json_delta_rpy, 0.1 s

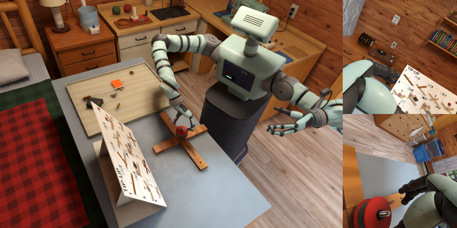R 547 0 107, 25 11 -96, -26 96 4, 70, tips 13 -6 105, 18 85 105, 5 69 102. L 491 312 381, 27 -93 -24, -96 -28 1, 81, tips 13 10 103, 18 -89 104, 3 -89 105. Base. Camera 1104 385 913, -52 -43 -74, -69 72 7

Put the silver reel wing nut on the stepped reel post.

{"right": {"grip": 0.74, "thumb": {"thumb_x": 0.0, "thumb_y": -0.9, "thumb_z": -0.1}, "middle": {"middle_x": 0.5, "middle_y": -3.0, "middle_z": -9.9}}}
